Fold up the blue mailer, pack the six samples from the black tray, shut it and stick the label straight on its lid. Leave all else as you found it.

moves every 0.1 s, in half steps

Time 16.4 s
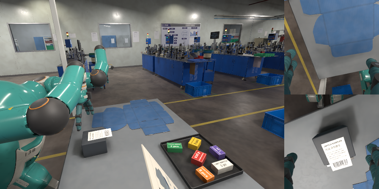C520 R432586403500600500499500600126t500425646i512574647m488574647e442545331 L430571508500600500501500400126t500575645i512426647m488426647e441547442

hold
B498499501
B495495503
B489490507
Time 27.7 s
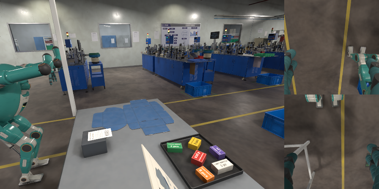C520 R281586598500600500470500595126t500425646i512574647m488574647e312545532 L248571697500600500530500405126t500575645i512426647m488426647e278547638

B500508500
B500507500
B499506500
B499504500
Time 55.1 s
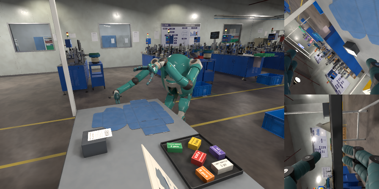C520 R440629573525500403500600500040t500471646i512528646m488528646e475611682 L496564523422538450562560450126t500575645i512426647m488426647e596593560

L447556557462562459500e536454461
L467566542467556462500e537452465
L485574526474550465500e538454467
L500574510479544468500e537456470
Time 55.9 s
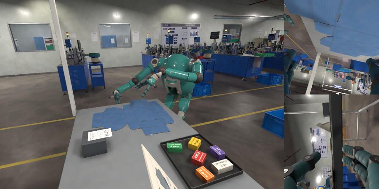C520 R440629573525500403500600500040t500471646i512528646m488528646e475611682 L495595529424563483533515407126t500575645i512426647m488426647e611575547

L535548469495518486500e530468487
L538544467496514488500e529472488
L537536465497508490500e526476491
L535532467497506492500e522480493
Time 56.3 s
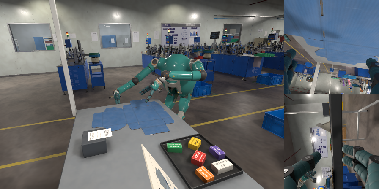C520 R440629573525500403500600500040t500471646i512528646m488528646e475611682 L502604522428568487526510404126t500575645i512426647m488426647e617569545

L532524469498504494500e521482494
L528518471499502496500e516484495
L523516478499502496500e515490496
L515508484e510490497
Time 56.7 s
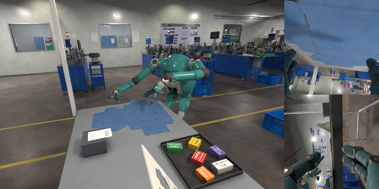C520 R440629573525500403500600500040t500471646i512528646m488528646e475611682 L508608517430570488524508403126t500575645i512426647m488426647e621566544

L512508489e507494500
L505502494
hold
hold
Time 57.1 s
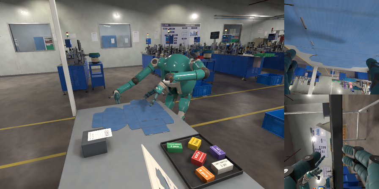C520 R440629573525500403500600500040t500471646i512528646m488528646e475611682 L509609516430571488524508403126t500575645i512426647m488426647e622565544

hold
hold
L500506500t500498501i500502501m500502501
L499514498t500493503i500506502m500506502
L495524496t500495500i500505500m500505500
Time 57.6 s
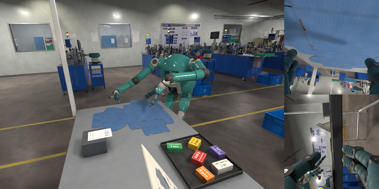C520 R440629573525500403500600500040t500471646i512528646m488528646e475611682 L509611515430571488524508403125t500572647i512429648m488429648e622566544

L492530496t500493499i500504499m500504499
L492532496t500499498i500502499m500502499
L492532496497500500500t500496499i500506499m500506499
L492532496t500498500i500504500m500504500
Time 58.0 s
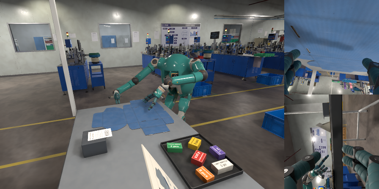C520 R440629573525500403500600500040t500471646i512528646m488528646e475611682 L507618515430571487524507403114t500566646i512435647m488435647e619570545

L494532495t500493500i500504500m500504500
L495526496t500497500i500504500m500504500
L496516498i500504500m500504500
L497508500t500499500i500504500m500504500
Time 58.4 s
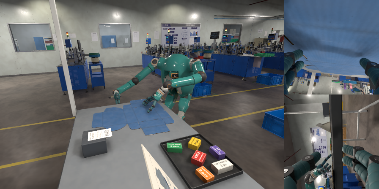C520 R440629573525500403500600500040t500471646i512528646m488528646e475611682 L506622514430571487524507403106t500562646i512440647m488440647e617573546

Lt500498500
Lt500497500i500502500m500502500
Lt500495501i500505501m500505501
Lt500499500i500501500m500501500
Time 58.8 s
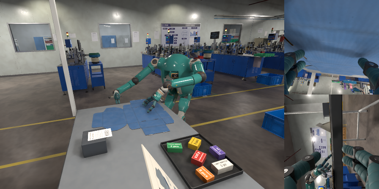C520 R440629573525500403500600500040t500471646i512528646m488528646e475611682 L506623514430571487524507403098t500559646i512443647m488443647e617573546

L500502500t500494501i500505501m500505501
L502504499t500501499i500498499m500498499
L500506500
L500506500
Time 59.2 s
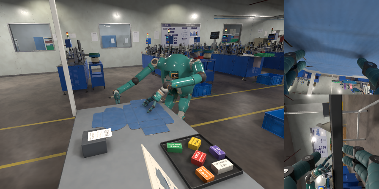C520 R440629573525500403500600500040t500471646i512528646m488528646e475611682 L506624514430571487524507403099t500558646i512442647m488442647e617574546

L500508500i500499500m500499500
L500508500
L500510500503502500500
L500500500502500499500
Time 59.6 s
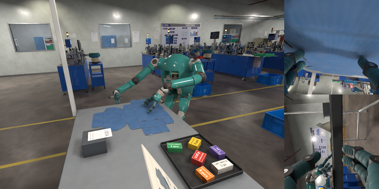C520 R440629573525500403500600500040t500471646i512528646m488528646e475611682 L506624514430570488524507403100t500559645i512442647m488442647e617574546

hold
L500500500500500500500
hold
hold
hold
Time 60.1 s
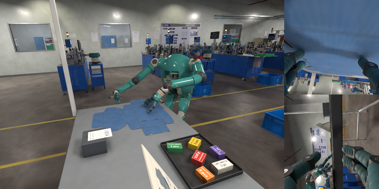C520 R440629573525500403500600500040t500471646i512528646m488528646e475611682 L506624514430570487524507403100t500559645i512442647m488442647e617574546

L500502500
L500506500
L500508500
L500510500502500499500
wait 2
L501512502
L502512506
L504510512
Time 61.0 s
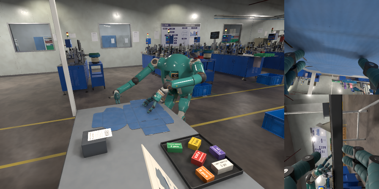C520 R440629573525500403500600500040t500471646i512528646m488528646e475611682 L506624514430570487524507403100t500560645i512442647m488442647e617574546

L510512520
L512512526
L514512525t500498501
L514512525i500498500
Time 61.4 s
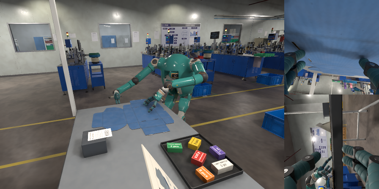C520 R440629573525500403500600500040t500471646i512528646m488528646e475611682 L508624518430570487524506403102t500561645i512443647m488442647e621574545

L512510526t500497501
L513510528
L513512528t500497500i500496499
L513512528
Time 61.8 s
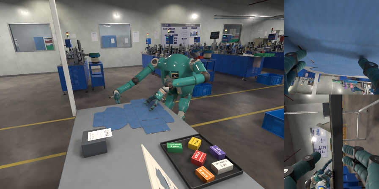C520 R440629573525500403500600500040t500471646i512528646m488528646e475611682 L510624523430570487524506403099t500560646i512446647m488442647e624573545

L513512528i500494499
L512512529i500493499
L510512527i500492499
L512512526i500492499
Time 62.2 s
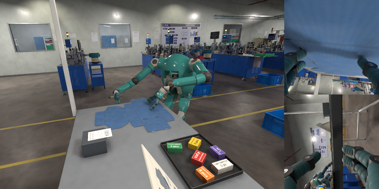C520 R440629573525500403500600500040t500471646i512528646m488528646e475611682 L512624528430570487524506403097t500558645i512445647m488442647e627573544

L513512528i500492499
L513512528i500492499
L513510528t500501501
L513510528i500492498
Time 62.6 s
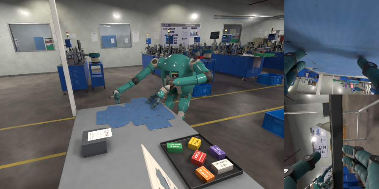C520 R440629573525500403500600500040t500471646i512528646m488528646e475611682 L515624533430570487524506403098t500558646i512443647m488442647e630573544

L513512528t500501500
L510512527
L510512527
L513512528
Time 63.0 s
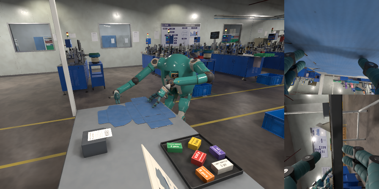C520 R440629573525500403500600500040t500471646i512528646m488528646e475611682 L517624538430570487524506403101t500559645i512441646m488442647e632574544

L513512528
L512510523
L510510520
L508510514i500500501
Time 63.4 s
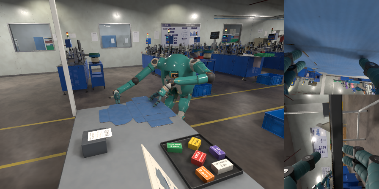C520 R440629573525500403500600500040t500471646i512528646m488528646e475611682 L519624542430570487524506403105t500561645i512437645m488442647e634574544

Li500504501
Lt500496501i500506501
Li500503501
Lt500493501i500505501m500503500
R506500501 Lt500489501i500508502m500507501
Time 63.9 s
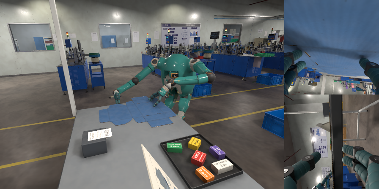C520 R440629573525500403500600500040t500471646i512528646m488528646e475611682 L519624543430570487524506403103t500561645i512438646m488443647e634574544

R515500504 Lt500485501i500511502m500510501
R530502507500498500500e513522528 Lm500507501
R547500510e519530538 L500508503t500493501i500508501m500502500
R558500511 Lt500499501i500505501m500497500
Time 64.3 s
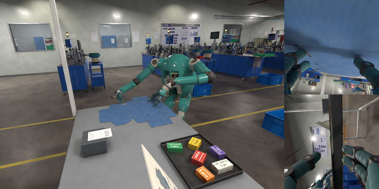C520 R448629575525500403500600500040t500471646i512528646m488528646e477615688 L519624543430570487524506403087t500551646i512444647m488450648e634574544

R562498513500498500500 L501506502t500501500i500503500m500498499
R561500515 L500504500t500502500i500501500
R561502515500496500500 Lt500502499m500498499
R562502513 L502502499t500503500i500499500
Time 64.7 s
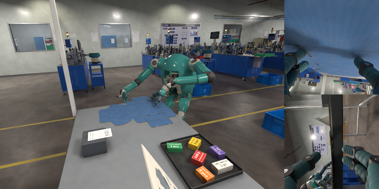C520 R461629578527501404500600501040t500471646i512528646m488528646e481619698 L519624543430570488524507403088t500552646i512445647m488448647e634574544

R562502513 L502500499
R562500513499498498500 Lt500501500i500502500m500501500
R560500513 L500498500t500505499i500499499m500496500
R554502512500496500500 Lt500506499i500498499m500495500
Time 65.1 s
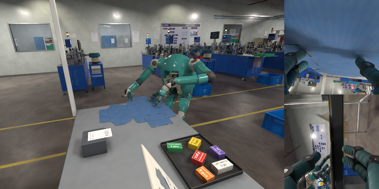C520 R474629581528500404500600500040t500471646i512528646m488528646e484622706 L520624543430571488524507403093t500555646i512445647m488446647e634574544

R500500500500500500500 L500500500t500506499
Lt500503500i500498500
Lt500501500
hold
hold
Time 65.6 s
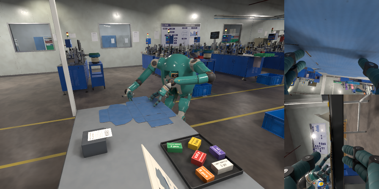C520 R473629580528500404500600500040t500471646i512528646m488528646e484622706 L520624543430571488524507403100t500559645i512442647m488443647e634574544

Rt500501500
Rt500505500i500495500m500496500
hold
Rt500505500i500495500m500496500
Rt500505500i500495500m500496500
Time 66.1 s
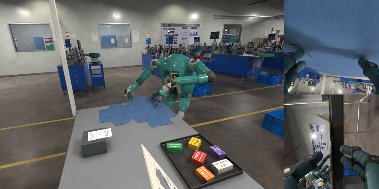C520 R473629580528500404500600500031t500476646i512523646m488524646e484622706 L520624543430571488524507403100t500559645i512442647m488443647e634574544

Rt500505500i500495500m500496500
Rt500505500i500495500m500496500
Rt500505500i500495500m500496500
Rt500505500i500495500m500496500
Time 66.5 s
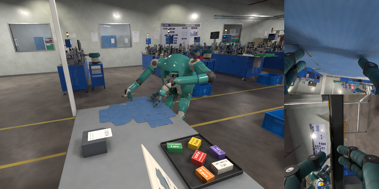C520 R473629580528500404500600500020t500481646i512518646m488520646e484622706 L520624543430571488524507403100t500559645i512442647m488443647e634574544

Rt500505500i500495500m500496500
Rt500505500i500495500m500496500
Rt500505500i500495500m500496500
Rt500505500i500495500m500496500
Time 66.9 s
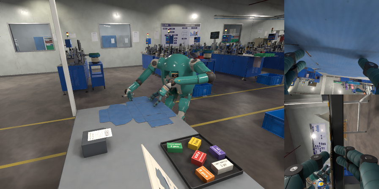C520 R473629580528500404500600500009t500487646i512512647m488515646e484622706 L520624543430571488524507403100t500559645i512442647m488443647e634574544

Rt500505500i500495500m500496500
Rt500505500i500495500m500496500
Rt500505500i500495500m500496500
Rt500501500i500498500m500496500
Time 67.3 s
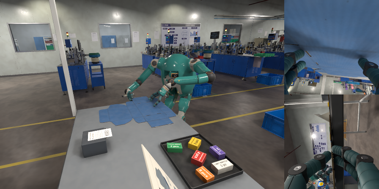C520 R473629580528500404500600500000t500492646i512508647m488511646e484622706 L520624543430571488524507403100t500559645i512442647m488443647e634574544

Ri500500499m500496500
Ri500500499m500498500
Rt500508497i500494498m500497499
Rt500514493i500489496m500493496
Rt500513494i500491497m500494497
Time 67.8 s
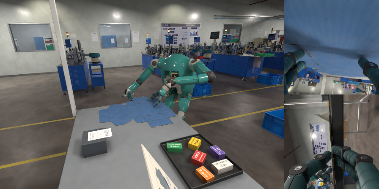C520 R473629580528500404500600500000t500493646i512506647m488509647e484622706 L520624543430571488524507403100t500559645i512442647m488443647e634574544

R506500501t500505498i500497499m500497499
R514502505t500498501i500502500m500500501 L500498500
R520502507500498500500t500496501i500503500m500502501 L500496500
R522500506t500495500i500504500m500503500 L500494500
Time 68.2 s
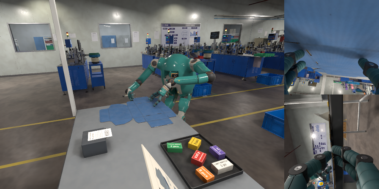C520 R475629581528500404500600500001t500491646i512508647m488510647e485623707 L520623543430571488524507403100t500559645i512442647m488443647e634574544

R519500506500498500500t500495500i500505500m500504500 L500494500
R519500506t500495500i500505500 L500494500
R514500505t500497500i500503500m500501500
R507500502
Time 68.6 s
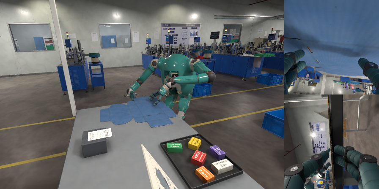C520 R479629582529500404500600500010t500486646i512513647m488514647e486623709 L520622543430571488524507403100t500559645i512442647m488443647e634573544

Rt500500499
hold
Rt500502500i500499500m500498500
Rt500505500i500495500m500494500
Rt500505500
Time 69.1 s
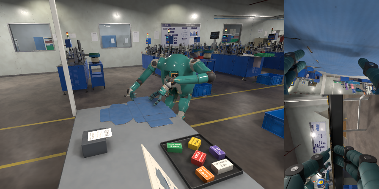C520 R479629582529500404500600500005t500489646i512511647m488511647e486623709 L520622543430571488524507403100t500559645i512442647m488443647e634573544

Rt500506500i500494500m500494500
Rt500505500i500494500m500494500
Rt500506497i500496498m500494497
Rt500515491i500489494m500487493
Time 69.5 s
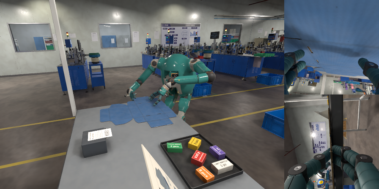C520 R479629582529500404500600500000t500491646i512508647m488507647e486623709 L520622543430571488524507403100t500559645i512442647m488443647e634573544

Rt500523485i500483490m500481489
Rt500523486i500482491
Rt500523486i500482491m500481490
R501500502
R502500506
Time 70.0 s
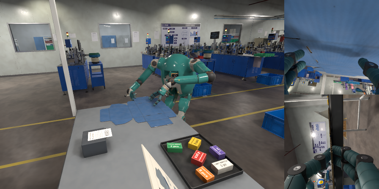C520 R480629582529500404500600500000t500493645i512507646m488507646e486623709 L520622543430571488524507403100t500559645i512442647m488443647e634573544

R504500512
R508500517
R510500517
R510500517
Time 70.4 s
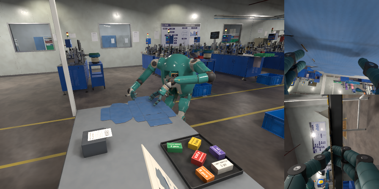C520 R481629586529500404500600500000t500493645i512507646m488507647e487623712 L520622543430571488524507403100t500559645i512442647m488443647e634573544

R509500518
R509500518
R512500519
R512500519
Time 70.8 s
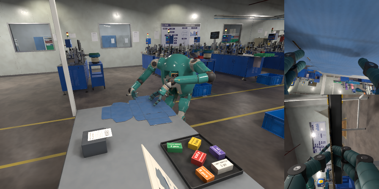C520 R483629590529500404500600500000t500493645i512507646m488507647e488623717 L520622543430571488524507403100t500559645i512442647m488443647e634573544

R510500520
R509500518
R506500515
R507500512
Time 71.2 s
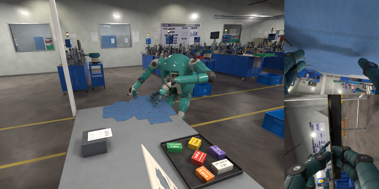C520 R485629593529500404500600500000t500493645i512507646m488507647e489623721 L520622543430571488524507403100t500559645i512442647m488443647e634573544

hold
hold
R500500500
L496502498
L490504497500502500500
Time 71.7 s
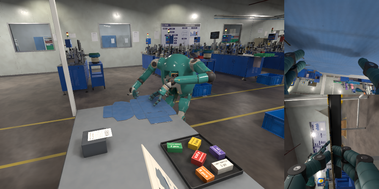C520 R485629594529500404500600500000t500493645i512507646m488507647e490623721 L519622543430571488524507403100t500559645i512442647m488443647e634573544

L488506497500504500500
L490506497
L495504496
hold
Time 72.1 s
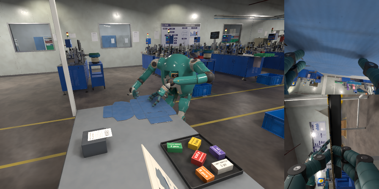C520 R485629594529500404500600500000t500493645i512507646m488507647e490623721 L517624542430571489522507403100t500559645i512442647m488443647e632574544

hold
hold
L500504500
L500508500
L500512500
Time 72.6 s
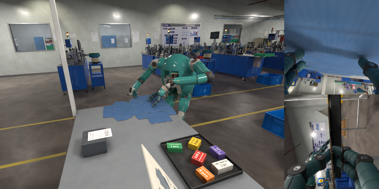C520 R485629594529500404500600500000t500493645i512507646m488507647e490623721 L517624542430570489522507403100t500559645i512442647m488443647e632574544

L500516500
R500500500 L500518500
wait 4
Lt500500501
Li500501501
hold
hold
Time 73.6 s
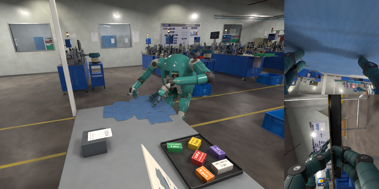C520 R485629594529500404500600500000t500492645i512507646m488507647e490623721 L517624542429570488523506403100t500559646i512442647m488443647e632574544

hold
Rt500512494i500491496m500490495 L500520500
Rt500501500i500499500m500499500 L500518500
Rt500498500i500501500m500501500 Lt500499500i500501500
Rt500497500i500503500m500503500
Rt500497499i500504499m500504499
Rt500492500i500508500m500509500
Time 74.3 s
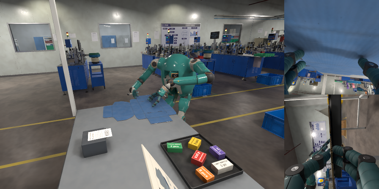C520 R486629594529500404500600500004t500489645i512510646m488510646e490623721 L517624542429570488523506403100t500559646i512441646m488443647e632574544

Rt500487500i500513500m500513500
hold
Li500502501
hold
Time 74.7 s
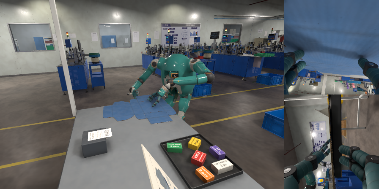C520 R486629594529500404500600500028t500477645i512522646m488522647e490623721 L517624542429570488523506403100t500559645i512442647m488443647e632574544

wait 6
R499502498
Li500502500
hold
hold
R488502491
R474502482500502500500 Li500503501
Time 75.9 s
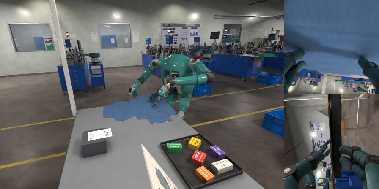C520 R485629594529500404500600500029t500476645i512522646m488523647e489623721 L517624542429570488523506403100t500559645i512442646m488443647e632574544

R458500471500504500500
R448500464500506500500 L500520500
R445500459500506500500
R446502458500506500500
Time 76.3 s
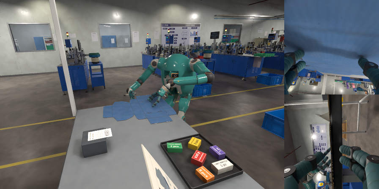C520 R475629587526500403500600500029t500476645i512522646m488523647e487623712 L517624542429570488522506403100t500559645i512442646m488443647e632574544

R447502455500506500500
R447502455500506500500e482490449
R449500455
R449500455m500499499 Lt500498500
